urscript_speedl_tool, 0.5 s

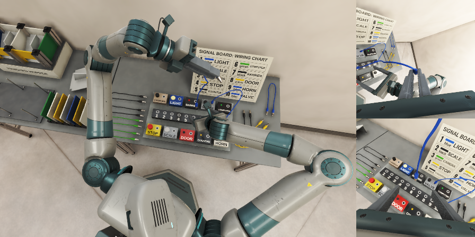R 112 903 357, -15 82 55, 96 -1 28, 100. L 114 553 361, 84 54 -9, 52 -84 -17, 13. Base. Camera 1157, 0 94 35, 100 0 0

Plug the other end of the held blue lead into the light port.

speedl(in_tool([0.000, 0.001, 0.000, 0.00, 0.00, 0.00]), a=5) # right
rq_move(56) # right
speedl(in_tool([-0.015, 0.004, 0.005, -0.06, -0.08, 0.14]), a=5) # left
rq_move(254) # left
set_base([0.000, 0.000, 0.000])
